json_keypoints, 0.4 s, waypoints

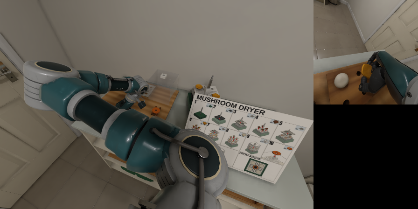R 394 -391 82, -1 0 -100, 73 69 -1, 22, tips 17 21 106, 17 72 108, 6 45 63, -9 41 57, -21 41 52. Base. Head -68 45. Camera 85 -80 612, 26 -65 -71, -93 -37 0
{"arm": {"points": [395.2, -390.8, 201.5, 378.9, -405.1, 81.7, 409.3, -376.4, 81.4], "thumb": [16.6, 21.5, 106.5], "index": [16.7, 72.0, 107.7], "middle": [6.3, 44.6, 63.0], "ring": [-9.5, 40.7, 57.0], "little": [-21.5, 40.8, 51.6]}, "base": [0.0, 0.0, 0.000], "head": [-1.186, 0.785]}

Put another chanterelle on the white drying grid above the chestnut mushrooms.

{"arm": {"points": [350.0, -432.9, 256.6, 337.5, -439.6, 136.7, 360.2, -425.7, 136.5], "thumb": [16.6, 24.4, 105.5], "index": [16.9, 67.9, 106.6], "middle": [6.3, 44.6, 64.0], "ring": [-10.2, 42.5, 57.4], "little": [-21.1, 40.7, 51.7]}}
